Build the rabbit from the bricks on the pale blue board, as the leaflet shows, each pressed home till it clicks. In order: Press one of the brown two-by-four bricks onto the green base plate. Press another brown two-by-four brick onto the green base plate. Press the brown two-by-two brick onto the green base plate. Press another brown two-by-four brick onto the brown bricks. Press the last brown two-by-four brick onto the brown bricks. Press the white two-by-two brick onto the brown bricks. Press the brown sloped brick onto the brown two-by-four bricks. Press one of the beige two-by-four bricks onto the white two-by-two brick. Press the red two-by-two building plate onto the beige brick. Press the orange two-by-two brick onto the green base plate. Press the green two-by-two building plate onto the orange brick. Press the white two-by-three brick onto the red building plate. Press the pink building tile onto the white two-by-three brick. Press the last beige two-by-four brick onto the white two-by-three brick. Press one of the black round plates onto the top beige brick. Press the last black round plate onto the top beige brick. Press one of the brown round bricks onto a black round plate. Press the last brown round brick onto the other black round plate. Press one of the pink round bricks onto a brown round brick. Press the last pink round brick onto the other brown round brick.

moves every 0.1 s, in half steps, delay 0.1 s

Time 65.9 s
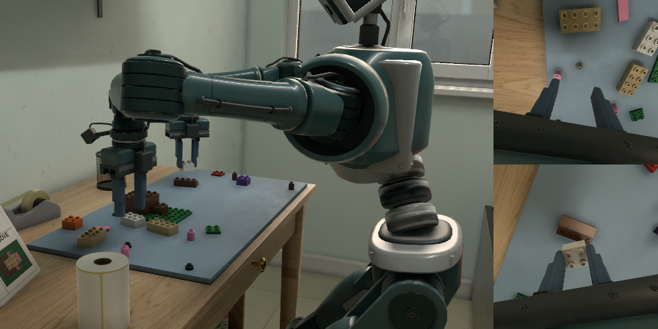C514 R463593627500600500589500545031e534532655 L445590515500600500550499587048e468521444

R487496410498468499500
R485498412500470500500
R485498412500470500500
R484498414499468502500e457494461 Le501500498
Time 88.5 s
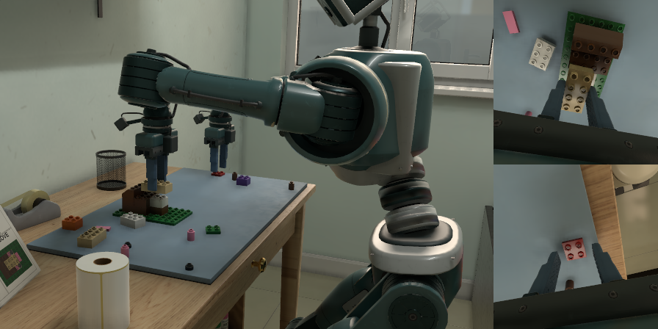C514 R484604667500600500541500591048e559537665 L451592566500600499537500593031e459523493

L495516506
hold
hold
hold
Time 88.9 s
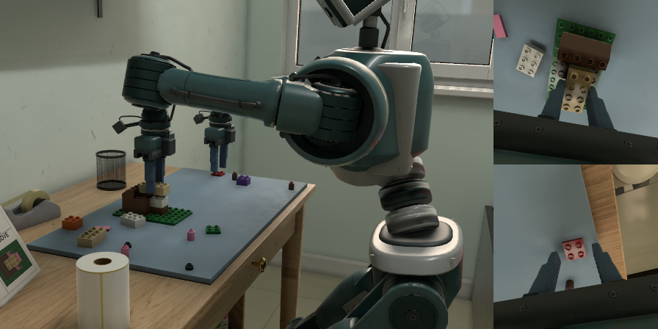C514 R484604667500600500541500591048e559537665 L449594569500600500535500594031e459524496

L500502500
L497504500
L497504500
L498504499
L500504500
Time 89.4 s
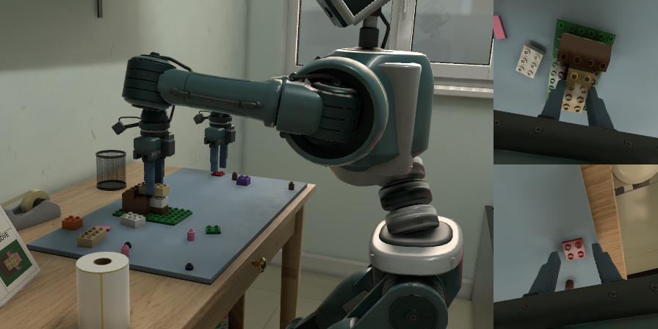C514 R484604667500600500541500591048e559537665 L449595569500600500535500594031e459524496

L497502500
L497500500500502500500
L500500500
hold
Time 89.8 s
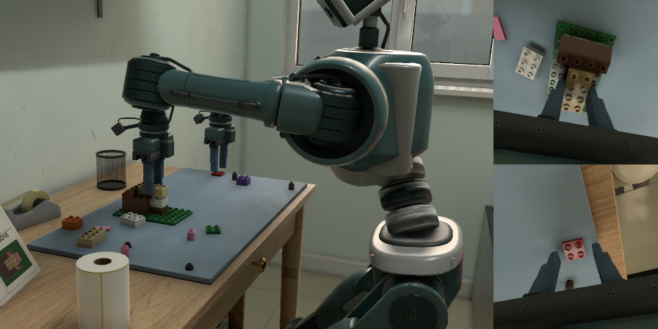C514 R484604667500600500541500591048e559537665 L449595569500600500535500594031e459525496

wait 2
L499502502
L499504502
L499504502
L500506500
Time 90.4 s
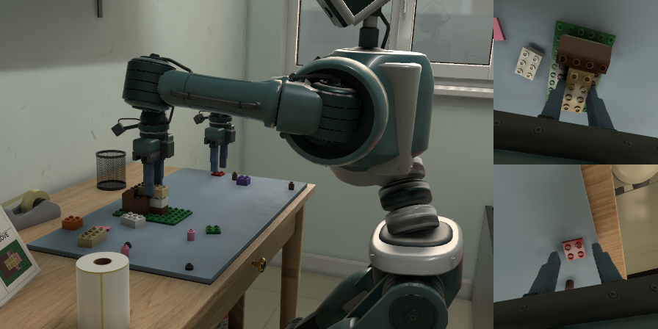C514 R484604667500600500541500591048e559537665 L449596569500600500536500593031e459525496

L498510499
L498516499
L498520499
L498524499
L498528499
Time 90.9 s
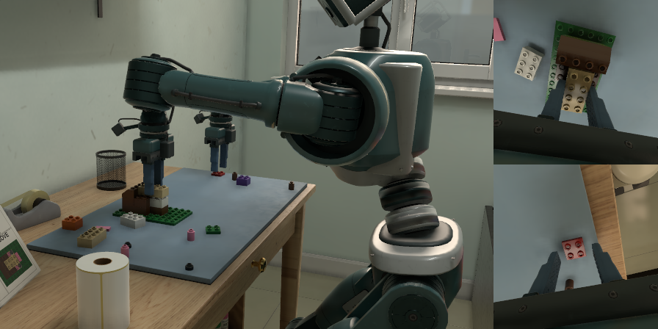C514 R485603667500600500541500591048e559537665 L449596570500600500536500593031e459525496

L498532499
L500536497
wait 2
L500528497
L500518497
L500512497
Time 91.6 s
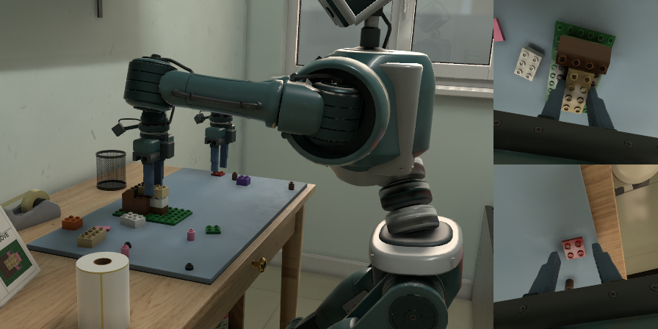C514 R485603667500600500541500591048e559537665 L449596570499600500536500593031e459525496

L500506497
L500502497
hold
L498500499
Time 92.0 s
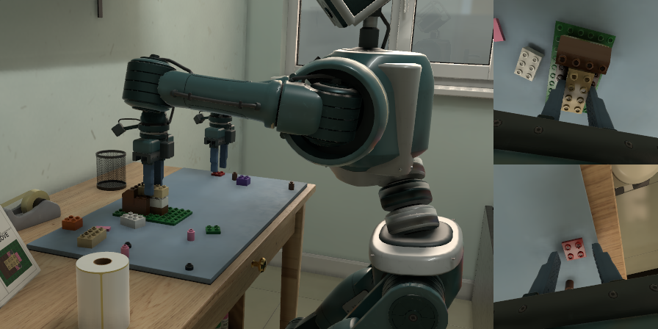C514 R484604667500600500541500591048e559537665 L449596569500600500536500593031e459525496

L498498499
hold
L500498500
hold
hold
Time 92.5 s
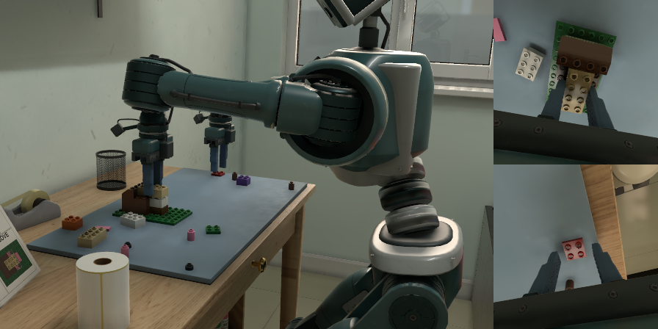C514 R484603667500600500541500591048e559537665 L448596569500600500536500593031e459525496

L500500500500498500500
hold
L500502500
L500504500
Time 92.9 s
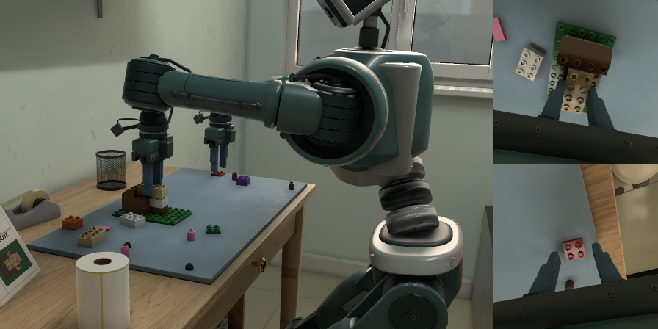C514 R484603667500600500541500591048e559537665 L448596569500600500535500594031e459525496

hold
L500504500
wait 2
L500508500
L500512500
L500516500
L499522502
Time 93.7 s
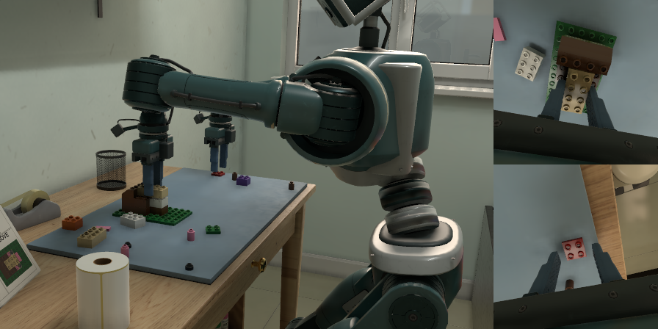C514 R485603667500600500541500591048e559537665 L448596569500600500535500594031e459526496

L500528500
L500530500
L500526500
hold
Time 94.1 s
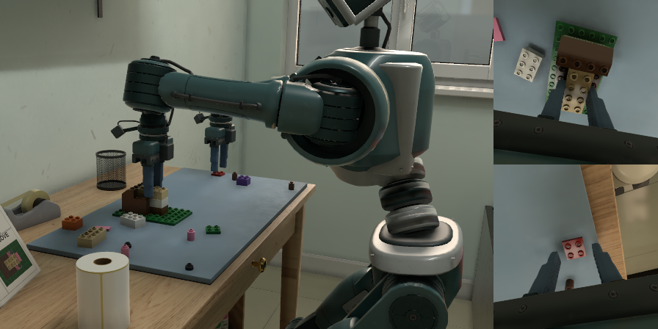C514 R485603666500600500541500591048e559537665 L448597569500600500535500594031e459526496

hold
L500520500
L502512501
L502506501
L502500501
L502496501
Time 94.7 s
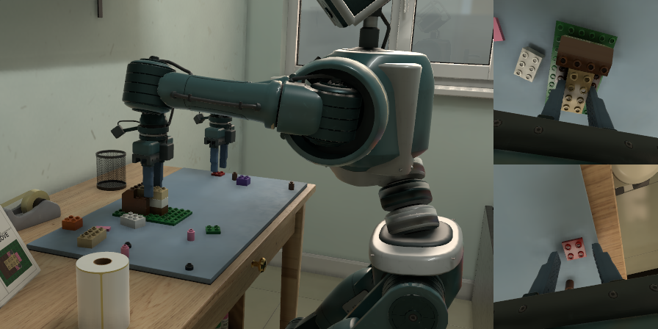C514 R485604667500600500541500591048e559537665 L448597569500600500535500594031e459526496

L502494501
L500494500
hold
hold
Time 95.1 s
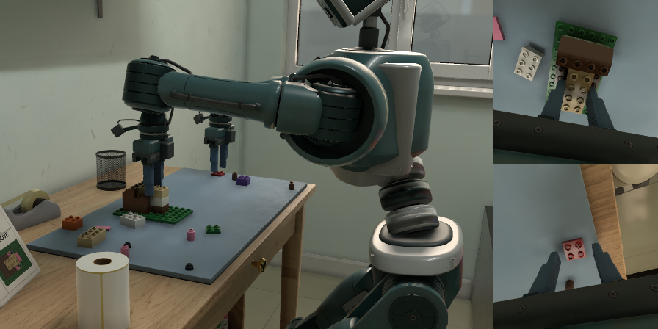C514 R484603667500600500541500591048e559537665 L449596569500600500535500594031e459526496

hold
L500504500
L500506500500500500514
hold
L500502500
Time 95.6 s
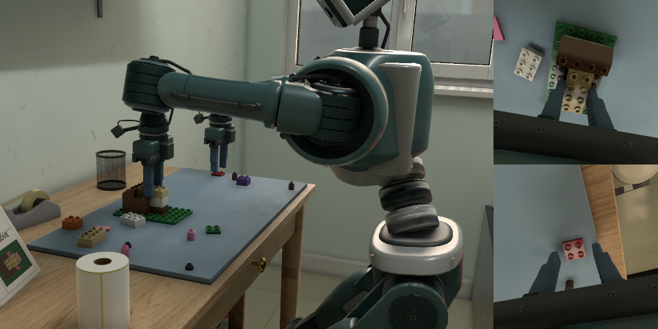C514 R484604667500600500541500591048e559537665 L449597569500600500535500594031e459526496

hold
hold
hold
L498478499
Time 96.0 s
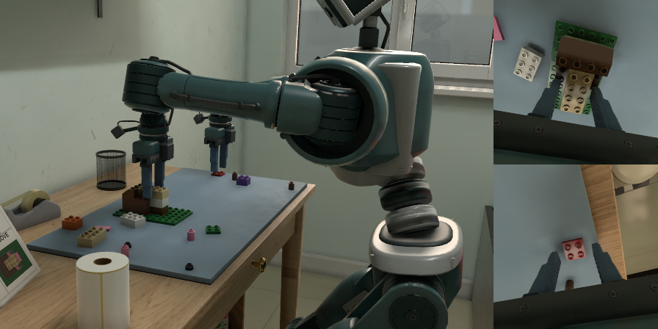C514 R484604667500600500541500591048e559537665 L448597569500600500535500594045e459526496

L495456493500500500503
L476456469500498500500
L456472442500494500500
L442490429500492500500
